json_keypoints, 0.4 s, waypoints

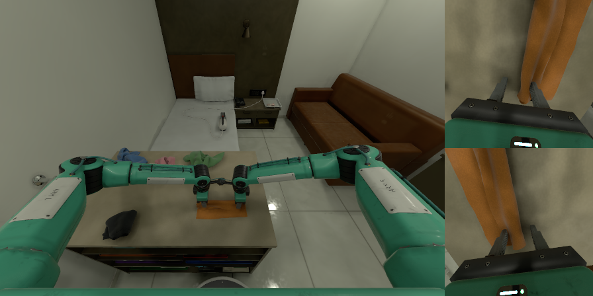R 515 -80 817, 1 0 -100, 100 0 1, 50. L 521 89 816, 0 0 -100, -100 0 0, 50. Base. Head 0 42. Camera 140 0 1523, 74 0 -67, 0 -100 0
{"right": {"points": [514.8, -79.5, 936.7, 480.5, -79.5, 816.6, 550.3, -79.8, 816.9]}, "left": {"points": [520.4, 89.0, 936.3, 485.8, 89.0, 816.2, 555.8, 88.8, 816.4]}, "base": [0.0, 0.0, 0.000], "head": [0.000, 0.735]}

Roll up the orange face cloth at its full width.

{"right": {"points": [519.8, -79.6, 956.7, 485.5, -79.5, 836.6, 555.3, -79.8, 836.9]}, "left": {"points": [525.5, 89.1, 956.3, 490.8, 89.0, 836.2, 560.7, 88.8, 836.4]}, "base": [0.4, 0.4, 0.000], "head": [0.000, 0.745]}
